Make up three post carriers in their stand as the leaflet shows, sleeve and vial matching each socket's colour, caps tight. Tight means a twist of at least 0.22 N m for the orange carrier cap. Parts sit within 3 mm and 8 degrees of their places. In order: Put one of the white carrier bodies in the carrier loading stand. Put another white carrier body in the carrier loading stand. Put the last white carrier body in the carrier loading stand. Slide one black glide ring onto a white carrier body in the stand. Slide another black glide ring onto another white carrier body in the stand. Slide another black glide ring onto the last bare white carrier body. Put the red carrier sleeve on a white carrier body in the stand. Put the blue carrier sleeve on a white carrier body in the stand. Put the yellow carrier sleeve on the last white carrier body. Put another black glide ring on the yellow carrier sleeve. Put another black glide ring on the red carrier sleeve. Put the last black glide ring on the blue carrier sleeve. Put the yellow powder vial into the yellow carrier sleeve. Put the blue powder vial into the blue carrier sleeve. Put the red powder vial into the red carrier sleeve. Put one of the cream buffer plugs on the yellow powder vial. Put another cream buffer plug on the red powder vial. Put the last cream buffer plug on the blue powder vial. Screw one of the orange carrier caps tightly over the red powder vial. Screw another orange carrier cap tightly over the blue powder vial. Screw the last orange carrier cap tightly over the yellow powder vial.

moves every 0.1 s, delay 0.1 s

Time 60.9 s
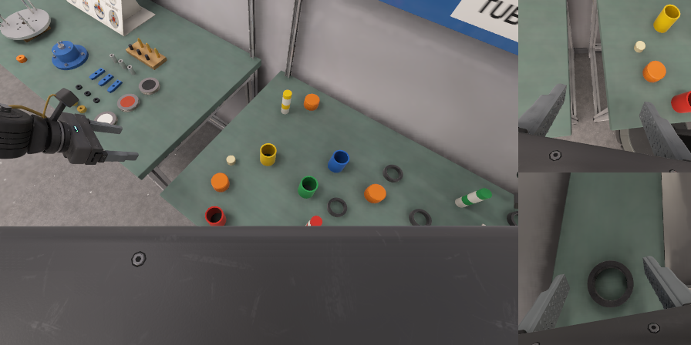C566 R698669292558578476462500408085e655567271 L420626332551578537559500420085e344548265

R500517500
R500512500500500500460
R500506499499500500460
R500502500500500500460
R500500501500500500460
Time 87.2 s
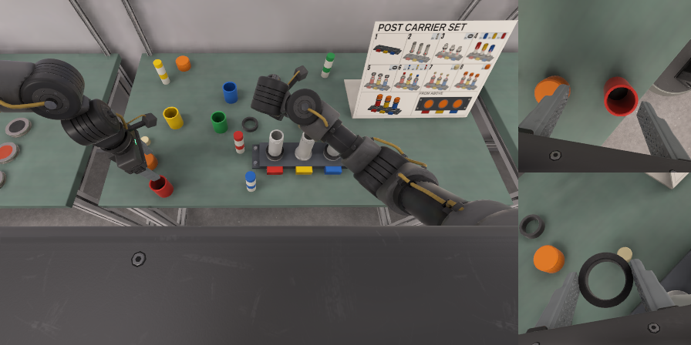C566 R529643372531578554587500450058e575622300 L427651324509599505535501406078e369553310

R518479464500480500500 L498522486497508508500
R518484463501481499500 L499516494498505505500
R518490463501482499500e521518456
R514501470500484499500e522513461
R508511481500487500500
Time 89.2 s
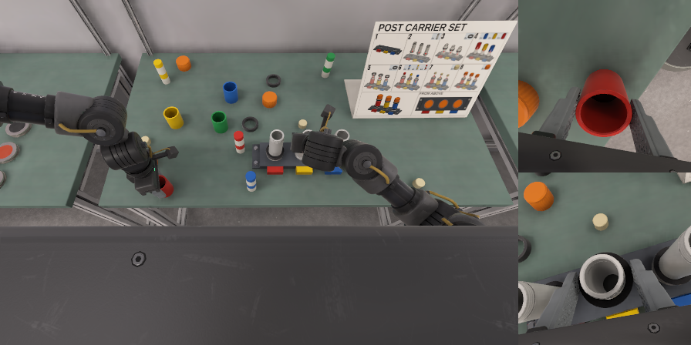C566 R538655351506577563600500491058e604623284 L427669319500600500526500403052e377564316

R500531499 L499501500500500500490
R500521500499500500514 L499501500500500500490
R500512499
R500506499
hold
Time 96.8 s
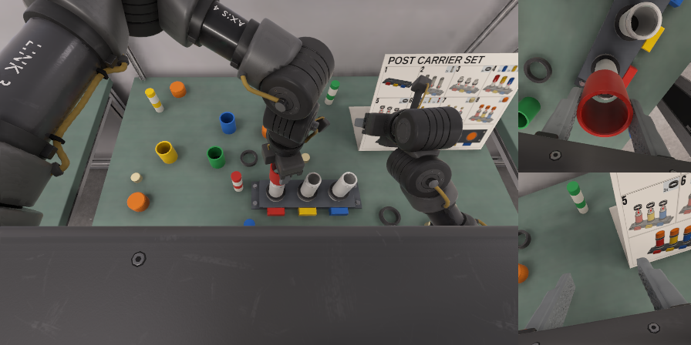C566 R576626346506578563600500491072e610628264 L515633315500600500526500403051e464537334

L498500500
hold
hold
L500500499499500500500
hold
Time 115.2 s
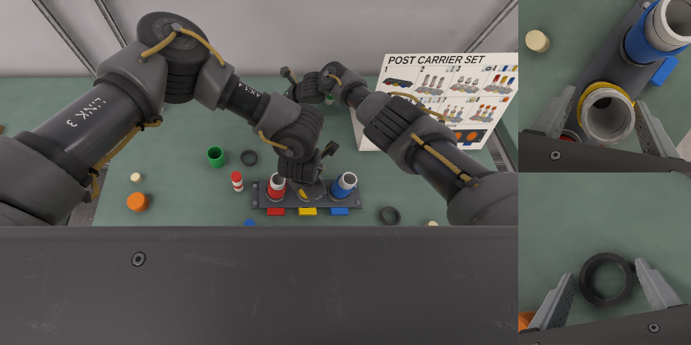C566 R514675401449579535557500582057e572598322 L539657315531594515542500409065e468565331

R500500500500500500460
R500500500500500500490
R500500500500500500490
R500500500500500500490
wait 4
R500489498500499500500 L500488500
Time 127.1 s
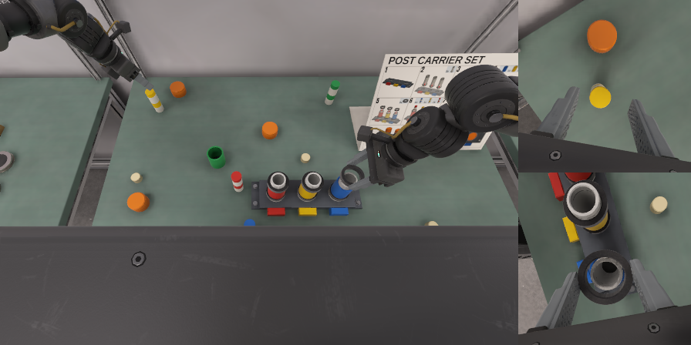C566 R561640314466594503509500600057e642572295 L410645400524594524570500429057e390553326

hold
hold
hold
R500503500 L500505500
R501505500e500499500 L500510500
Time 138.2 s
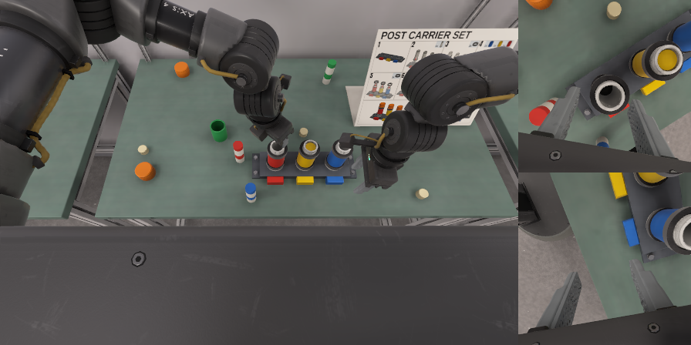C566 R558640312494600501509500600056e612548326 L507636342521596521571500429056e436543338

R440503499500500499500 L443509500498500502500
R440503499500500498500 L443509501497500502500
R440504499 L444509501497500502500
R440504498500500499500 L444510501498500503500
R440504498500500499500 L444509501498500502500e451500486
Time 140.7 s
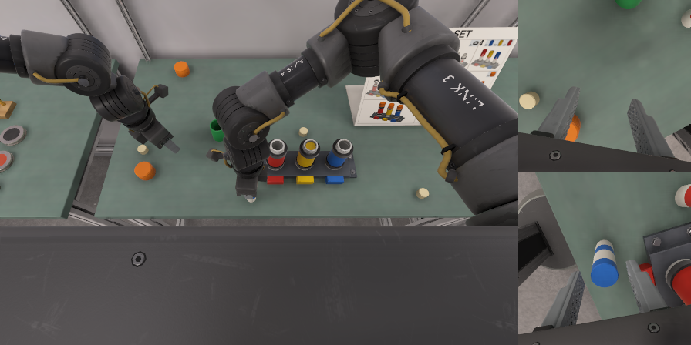C566 R495654312500600500509500600035e543555335 L437646344512598513571500429056e379546319

R500500500500500500471
hold
hold
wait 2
R501489500 L511499501499500501500
R503477500 L523499502498500502500
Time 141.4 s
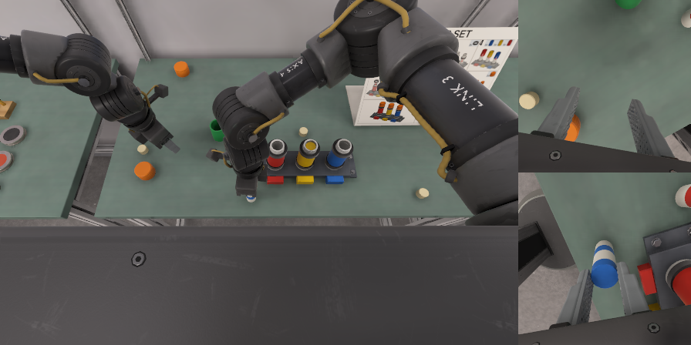C566 R496653312500600500509500600029e543554335 L439646344512599512571500429056e380546320

R509465503 L537498502497500503500
R516459506 L545497503497500503500e549496529
R525458511 L552496503496500503500
R533460514 L554496503496500504500
R539465516 L554496502496500504500
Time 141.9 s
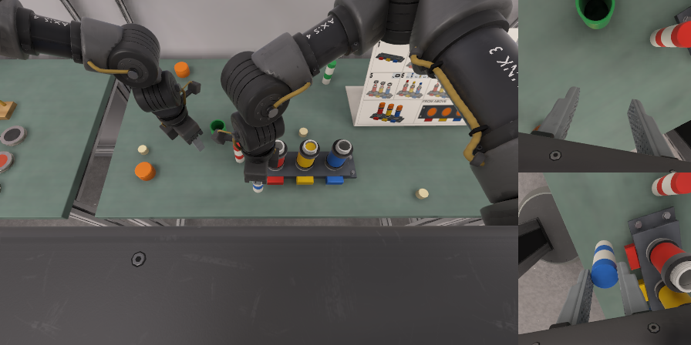C566 R504635316500600500509500600029e554539337 L460646345507600506571500429056e404545333

R542469517 L554496503496500504500
R545474518 L549497503497500504500
R546477518e553478494 L543500502497500503500
R546479519e553480491 L533503501498500502500
R546481520e553483488 L522506501498500502500
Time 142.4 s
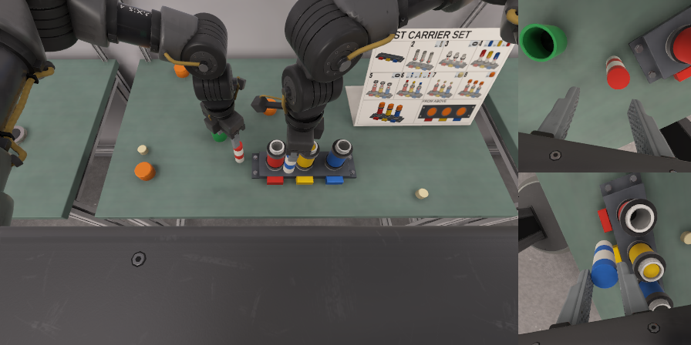C566 R526622325499600500509500600029e580527335 L483645346501600501571500429056e429546338

R546482520e551485485 L511505500
R547483520e550486482
R548485520e548489480
R548488520
R545495518
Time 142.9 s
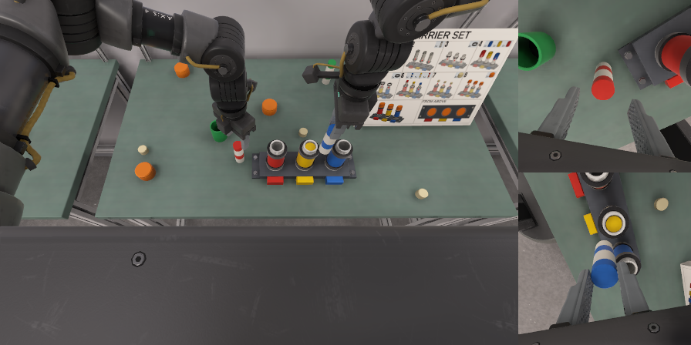C566 R550614335500600500509500600029e606521326 L486647346500600500571500429056e434547338

R539504516
R526512511
R513515506
R504511502
hold
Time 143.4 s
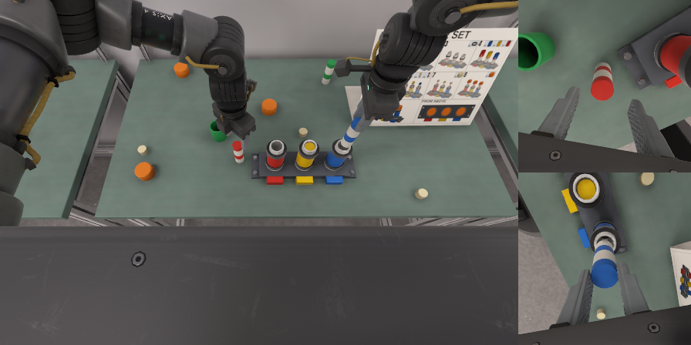C566 R562619340500600500509500600029e615526322 L486647346500600500571500429056e434547338

R499500500500500500500
hold
hold
R499502500 L500505501
R499505501 L499510502
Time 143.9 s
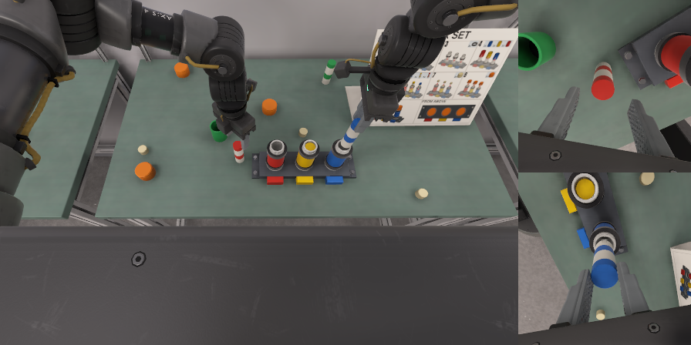C566 R562619340500600500509500600029e615526322 L486647347500600500571500429056e434548339

R499507501 L499515501
R499508500 L499516500
R500513499 L500515499
R500519499 L500512499501500500460
R500528500 L500507500501500500460
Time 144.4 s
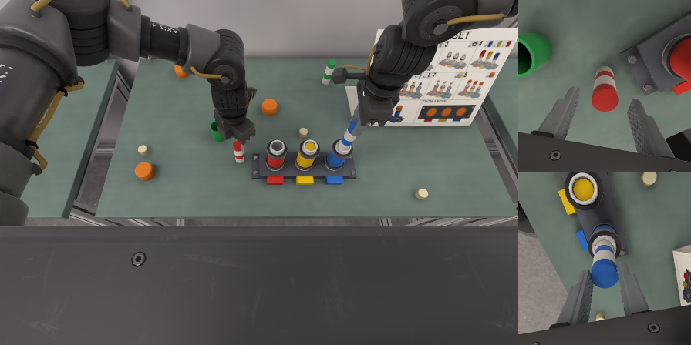C566 R562625340500600500509500600029e614530324 L486654347500600500571500429056e435553338

R500534500e495521506 L500503501500500500460
R500536500
R500532500 L500500500500500500460
R500525499
R500517499500500500514
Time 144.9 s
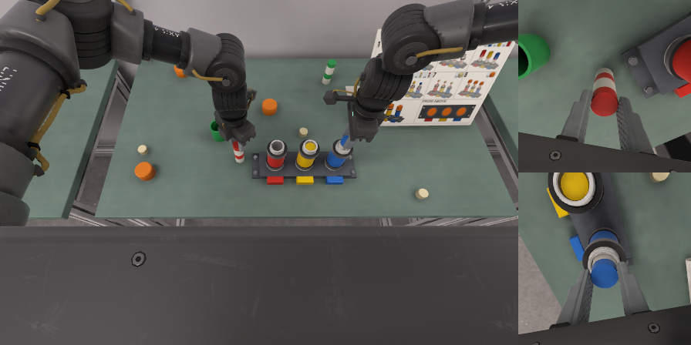C566 R562641340500600500509500600029e612541326 L486655347500600500571500429029e435553338

R500509500
R500504500
hold
hold
hold
R499490501 L500487499500496500500
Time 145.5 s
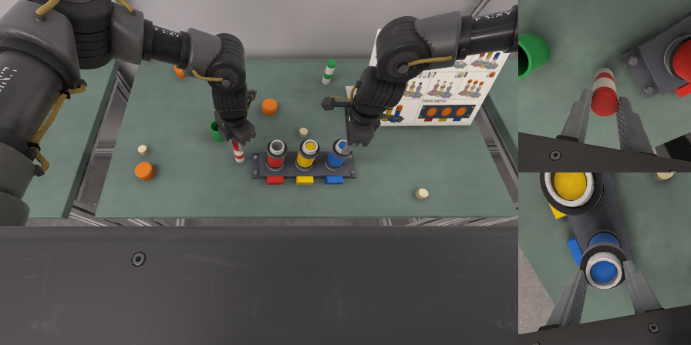C566 R562644340500600500509500600043e612543326 L486655347500600500571500429029e435554338

R497481504 L500475499500491500500e496482501
R491482512 L501465500500485499500
R485492520 L502462499500481500500
R479506530 L504461499500479500500
R475517537500500500513 L506461499500479500500e501474499
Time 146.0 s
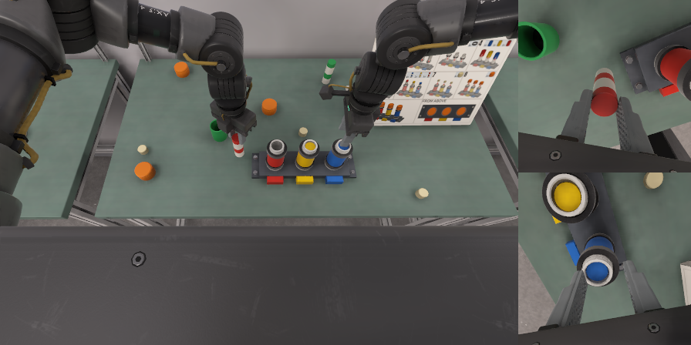C565 R558638346500600500509500600043e606540329 L486641347500600501584500446029e433543339

R475526539 L509462498499479500500e506467498
R475529538 L513463497499479500500e511466497
R477532535 L518466495500479500500e517469496
R478534531 L524470493500480500500e522472495
R483534526 L529478493500480500500e526481496
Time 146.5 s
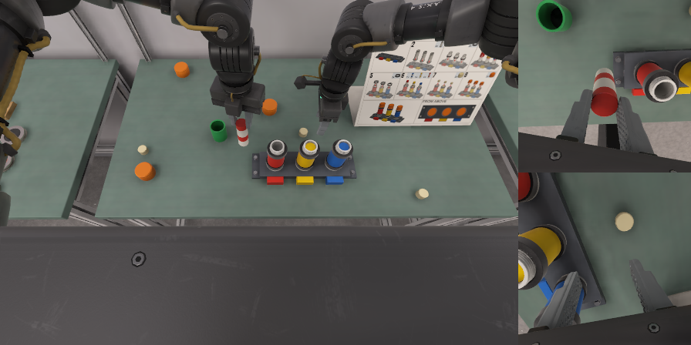C566 R546652364500600499509501600056e586551336 L493623345500600501598500480029e439528337

R487534520 L534485492500479500500e532490496
R492529513 L537492491500479500500
R496524506 L537495491500480500500e535498495
R500513502502500500500 L532500492500482500500e531497494
L525503494500486500500e524499495
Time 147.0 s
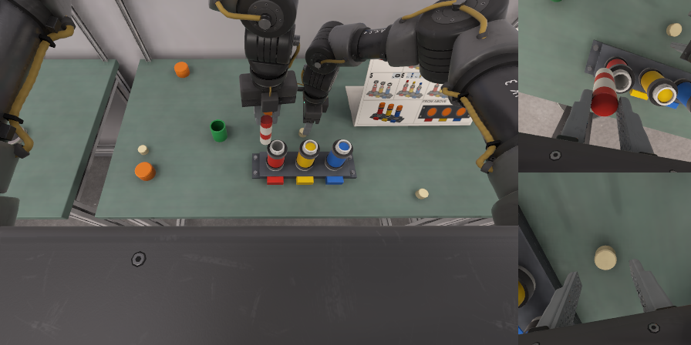C566 R541666372500600499509501600056e576561336 L510618341500600500599500515029e455526334

L514504496500491500500e515502497
R499499500500500500500
hold
hold
R500500500
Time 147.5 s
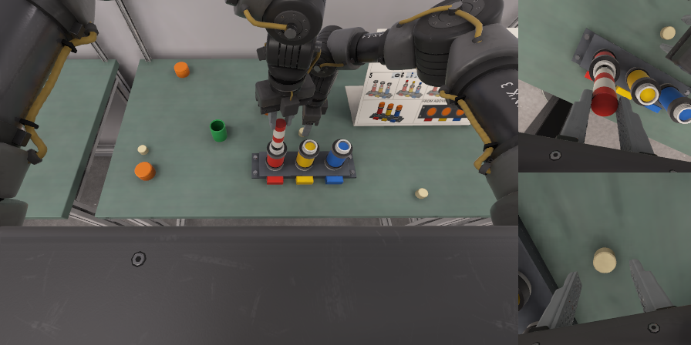C566 R541666372500600500509500600056e577561336 L515619340500600500597500526029e458526334

R500503500 L501501499
R500507500 L501503500
R499512500 L500506500
R499516500 L499507501
R499516500 L499510500
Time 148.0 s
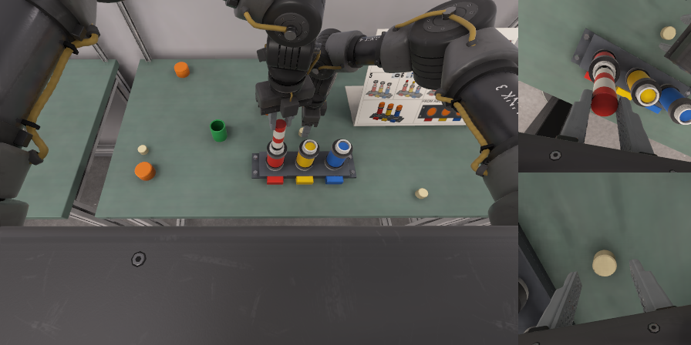C566 R541670372500600500509500600056e575565336 L515621340500600500597500526029e459527334

R500514500 L500516500
R500509500500500500460 L500524499
R500505500500500500460 L500531500
R500502500500500500460 L500535499
R500501500500500500464 L500534500
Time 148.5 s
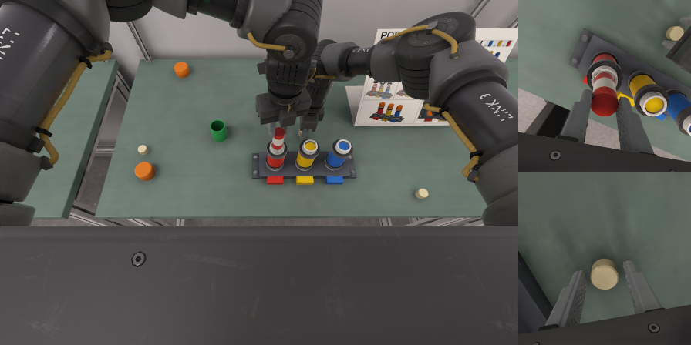C566 R541675372500600500509500600029e573568335 L515632340500600500597500526029e460537335

L500528500
L500521500
L500514499500500500514
L500507500
L500502500
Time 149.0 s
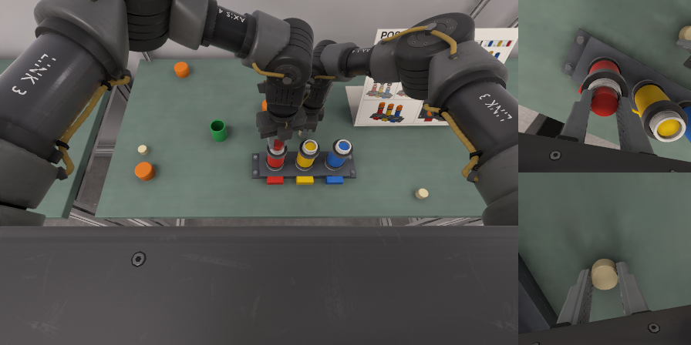C566 R541675372500600500509500600028e573568335 L515643340500600500597500526040e462544335

hold
hold
hold
R500489499 L497488500500496500500
R500477498 L493478501500492500500
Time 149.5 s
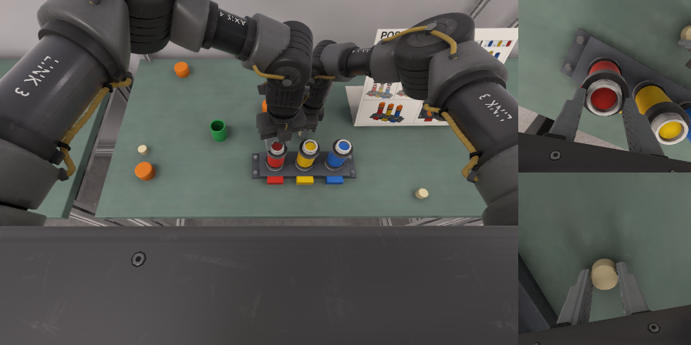C566 R541674372500600500509500600028e573567335 L514642340500600500596500527043e461543335

R500463496 L482476502501487500500
R499456491 L471483503500483500500e468486506
R498452485 L462492504500480500500
R497452478 L459499505500480500513
R498455471 L459505505500480500500
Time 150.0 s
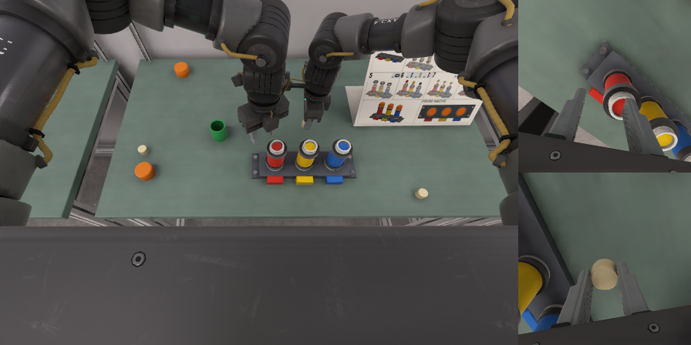C566 R540653367500600501509499600028e583552336 L500635342500600501585500553043e446539338

R498459465 L459507505500480500500
R498464460e517472496 L460508504500480500500
R497468456 L460508504500480500500
R497478458 L460508504500480500500
R497489462 L459509505499480500500
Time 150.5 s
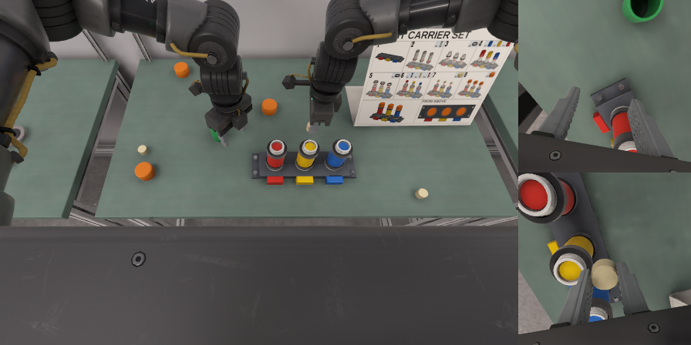C566 R539636348500600501509499600028e591539334 L480639345500600501561499579056e426543338

R498504474 L460510505500480500500e464505495
R499513485 L460510505500480500500
R500512494 L460509505500480500500
R500506498 L460509505500480500500
L460508505500480500500
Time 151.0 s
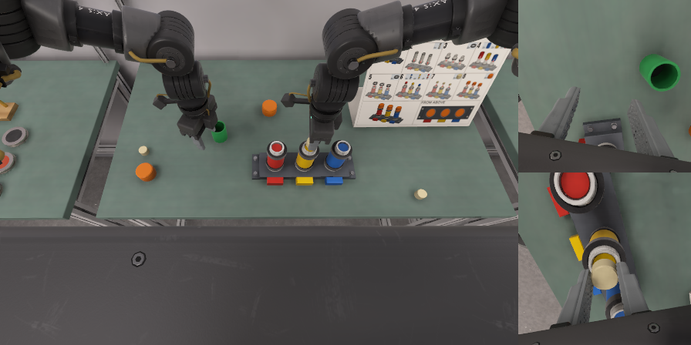C566 R538640340500600500509500600028e591543334 L460645347500600501530499595056e408547334

L460508505500480500500
L460509505500480500500
L461509505500480500500
L461509505500480501500e474503487
L460509505500480501500e474503486
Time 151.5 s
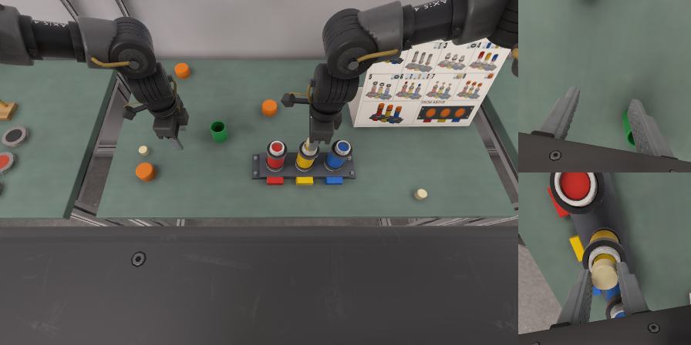C566 R538640340500600500509500600028e592543335 L440650350500600500496500600056e392551328

L460508504500481500500e474502485
L459508504500480500500e473505483
L460508505500480500500e477505484
L460511504500480500500
L462513505500480500500
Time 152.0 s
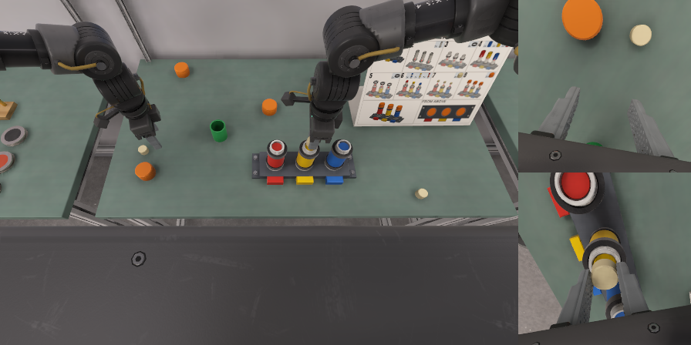C566 R538640340500600500509500600028e592543335 L421654352500600500462500593056e380553320

L462516504500480500500
L466520504500480500500
L469523504501481501500
L478524502501484501500
L488521501500488500500
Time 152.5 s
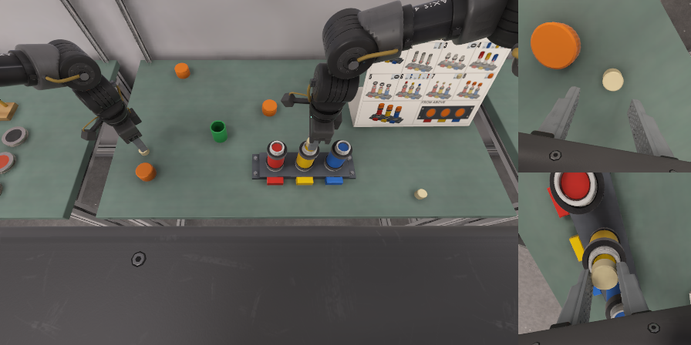C566 R538640340500600500509500600028e592543335 L404664354499600500434500575056e375560314

L496513501500493500500
L500505501
hold
hold
hold
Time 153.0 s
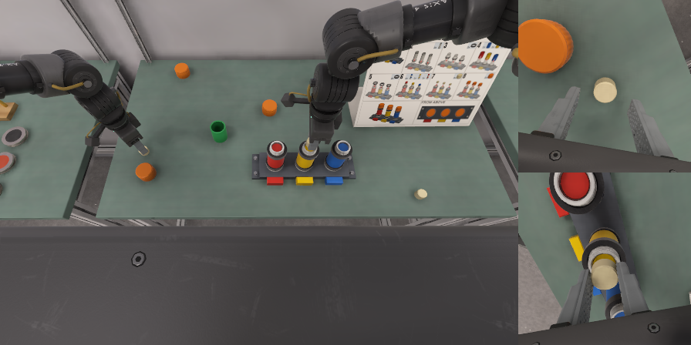C566 R538640340500600500509500600028e591543335 L403668355499600500430500571056e375562314

R500503499 L500505500
R500506499 L500510501500500499500
R500508500 L500515501
R500507500 L500516502
R500506500 L500515500
R500505500500500500515 L501512500500500500460
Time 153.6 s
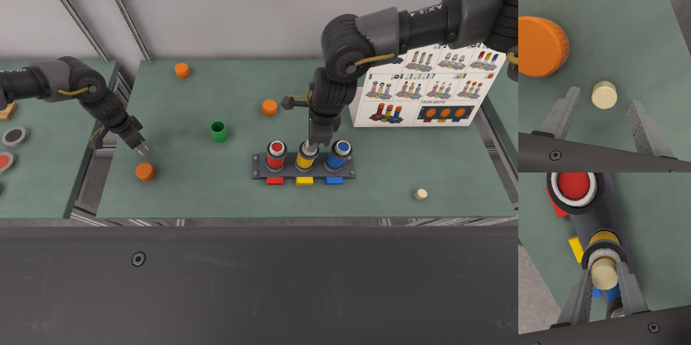C566 R538643340500600500509500600028e591545335 L403674355500600500430500571056e377567315

R500504500 L501507500501500500460
L500503500500500500460
L500500500500499500460
L500500500500500500471
hold
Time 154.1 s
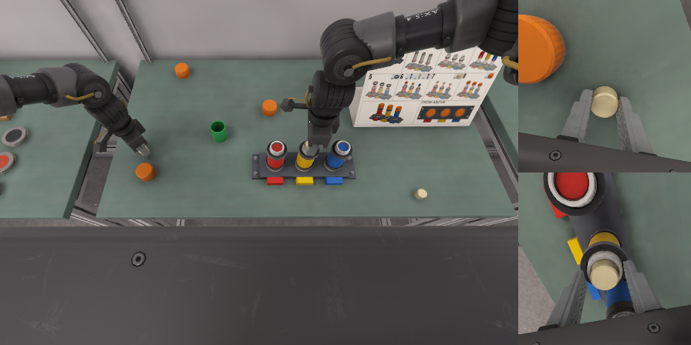C566 R538644340500600500509500600043e591546335 L403676355500600500429500571028e378568315

hold
hold
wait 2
R501488499 L502488499
R504477499 L507475499
R514472496 L520466498
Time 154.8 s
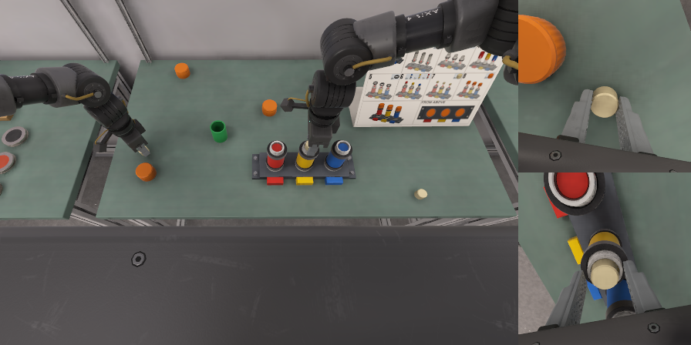C566 R538642340500600500509500600043e592543334 L404674355500600500430500571028e376565314

R528478491500500500513 L534465495e505480509
R543490487 L546468493
R553502486 L553473493
R557511485 L557478493
R556515485e548506473 L558481493
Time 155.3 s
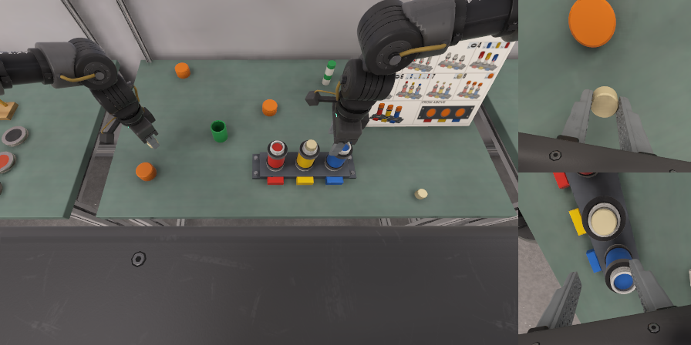C566 R556636335500600500509500600056e613540326 L423658352500600501430500571028e382559321

R554516484e546509470 L557483493
R553516484e547509466 L556483492
R554517484 L557483492e541490522
R555517484 L557482492e546484522
R556517484 L558482492e551484521
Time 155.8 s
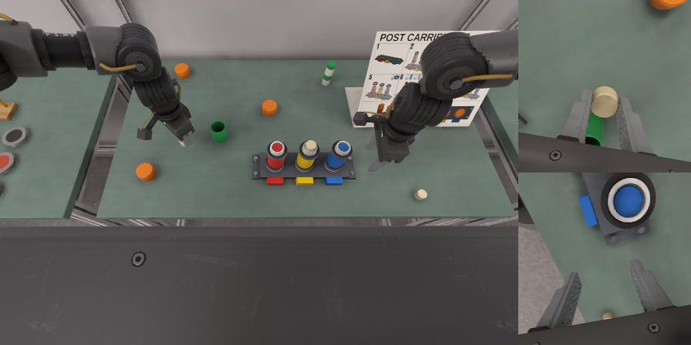C566 R583644327500600500509500600056e635545308 L452650349500600500430500571028e402555332

R556516485 L558481493500499500500e552484518
R555516485 L557483492e552482514
R554517484e530512452 L556482493500500500500e554481511
R552518485e525513454 L555482493e552485507
R551522485 L556484492e554484504
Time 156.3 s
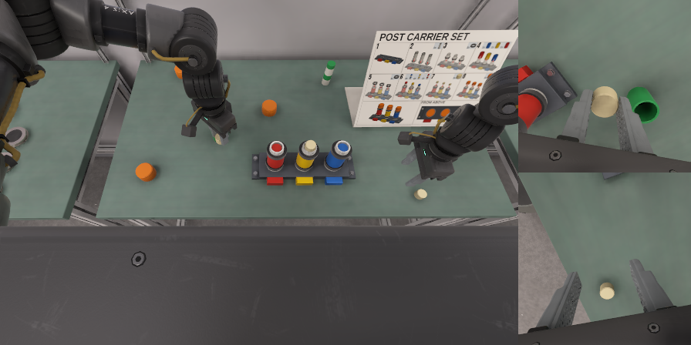C566 R611653319500600500509500600056e651550285 L480641345500600500429500571028e428546338

R546526487 L558484492e556480501
R537529490 L557487492e557483497
R524528493 L554494493
R512523497 L546502495
R504513499 L531511496
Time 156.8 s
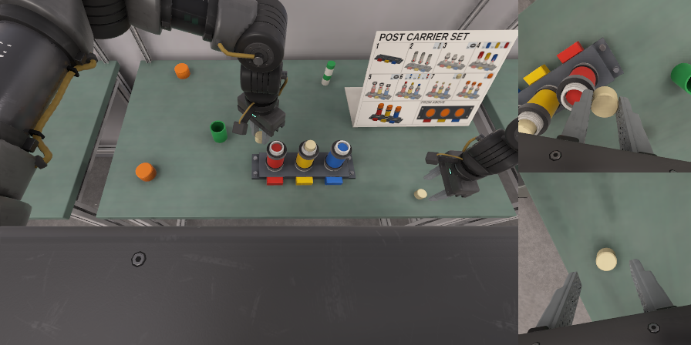C565 R629666314500600500509500600056e654555277 L507635341499600500429499571028e454541337

L517517498
L506514499
hold
hold
hold
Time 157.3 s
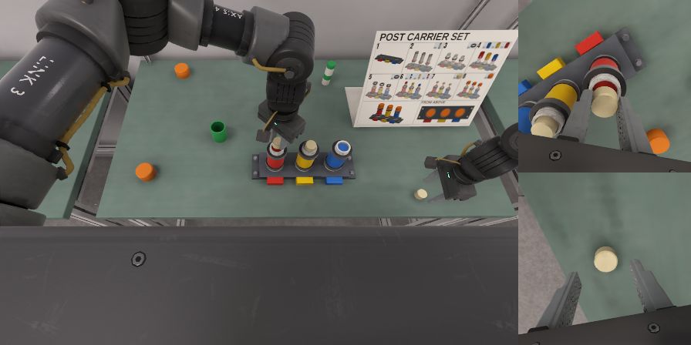C566 R630668314500600500509500600056e654555277 L515640340500600500429500571028e460545335

hold
R498505502 L499503500
R497510503 L499505500
R497514502 L499507500
R499516500 L500507500
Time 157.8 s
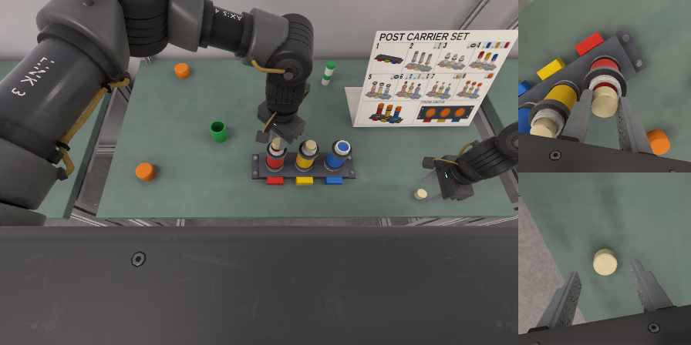C566 R629671315500600500509500600056e653557280 L514642340500600500429500571028e460547336

R500514500 L500507500
R500511499500500500460 L500506500500500500515
R500506500500500500460 L500504500
R500503500500500500460
R500501500500500500461
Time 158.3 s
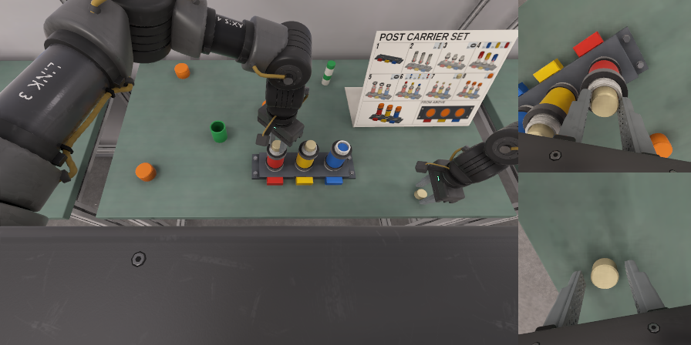C566 R629676315500600500509500600032e652560282 L514645340500600500429500571043e460549335

hold
hold
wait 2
R498488501500499500500 L499488500
R494476502 L497477499
R484465506501498500500 L486472499
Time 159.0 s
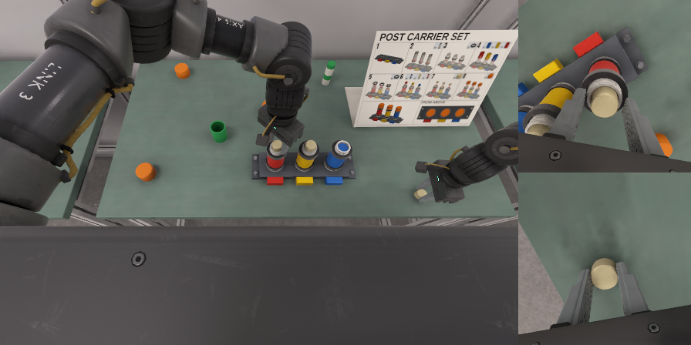C566 R628674315500600500508500600028e653558280 L514642340500600500429500571043e459546335

R473462509500497500500 L472477497e472480505
R462463514500497500500 L456488497e459486506
R455467517499497500500 L446500497499500500537e449495506
R451470519499497500500 L442509498e446503504
R449473520500496500500 L442513497e446507501
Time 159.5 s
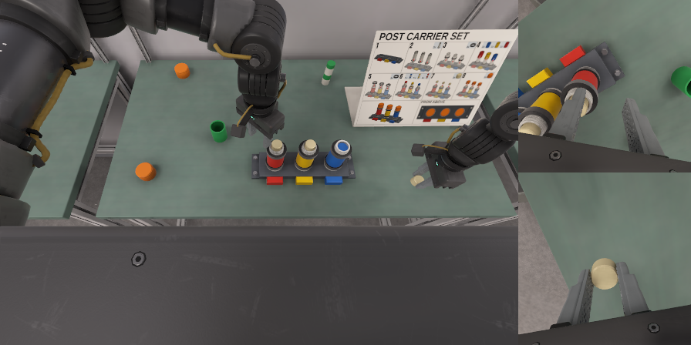C565 R613656321500600500504500600028e649551289 L496635339500600500429500571056e439541339

R450474519500496500500 L443514496500500500500e446506498
R451475518500497500500 L444514495
R451474517500497500500 L445514495
R450475518500497500500e465484539 L444515496
R449476519500496500500 L444514497
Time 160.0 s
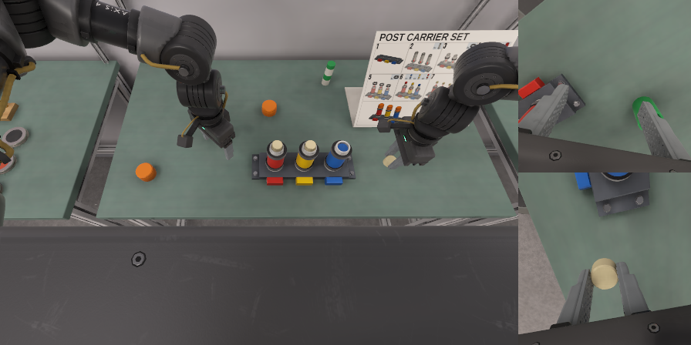C566 R588644330500600501498499600028e635546309 L468642337500600500429500571080e412545336

R449479520500496500500 L443514496
R452486518500497500500 L443514496e452505480
R457495515500497500500 L443515496
R470506510 L445514496
R483514506 L445515496
